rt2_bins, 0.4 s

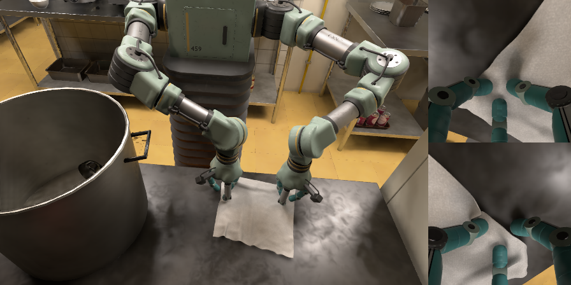R 470 89 15, 1 0 -100, -98 -21 -1, 29, tips 0 -23 146, 19 11 146, -19 12 146. L 478 279 15, 1 0 -100, 87 -50 1, 18, tips 0 17 146, 15 -9 146, -14 -8 146. Camera 960 82 693, -72 -4 -70, -9 100 3

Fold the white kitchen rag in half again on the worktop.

0 126 128 128 128 128 128 198 128 129 128 128 128 128 128 128 128 125 128 128 128 128 128 220 128 128 128 128 128 128 127 127 128
